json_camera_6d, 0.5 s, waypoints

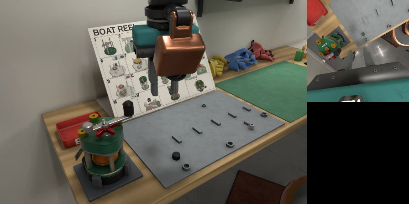R 22 -29 469, 1 87 49, 97 -12 19, 30. Camera 409, -2 -87 -49
{"arm": {"position": [0.022, -0.029, 0.469], "rotation": [-0.223, -0.477, 0.850, 0.975, -0.122, 0.188], "gripper": 0.030}}

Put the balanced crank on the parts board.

{"arm": {"position": [-0.080, -0.014, 0.431], "rotation": [0.725, -0.353, 0.591, 0.688, 0.348, -0.637], "gripper": 0.030}}
